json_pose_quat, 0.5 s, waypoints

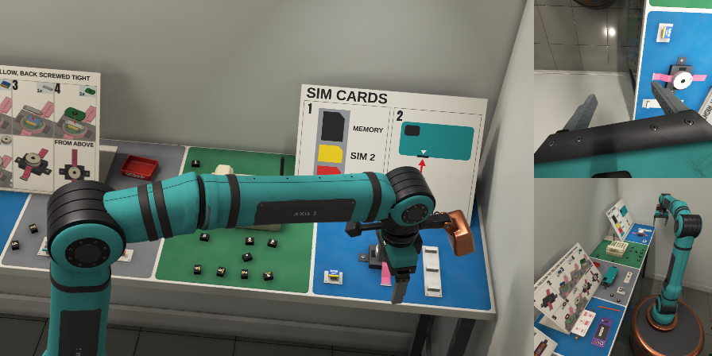R 496 -477 145, 0 0 -100, 77 63 0, 95. Camera -457 -722 1312, 63 35 -69, 50 -86 2
{"arm": {"position": [0.496, -0.477, 0.145], "rotation": [0.001, 0.429, 0.903, 0.000], "gripper": 0.095}}

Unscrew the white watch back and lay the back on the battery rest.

{"arm": {"position": [0.571, -0.452, 0.129], "rotation": [0.001, 0.692, 0.722, -0.002], "gripper": 0.092}}
